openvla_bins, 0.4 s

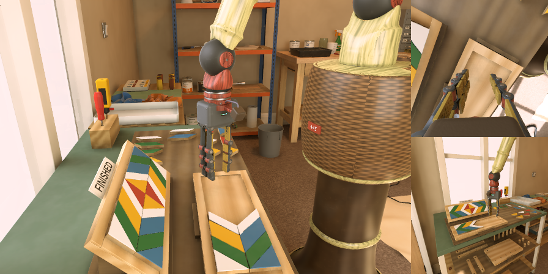R 31 78 801, 1 93 36, 81 -22 54, 45. Base. Camera 445, -1 -93 -37

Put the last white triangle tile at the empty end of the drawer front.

128 101 199 128 156 139 87 128 128 128
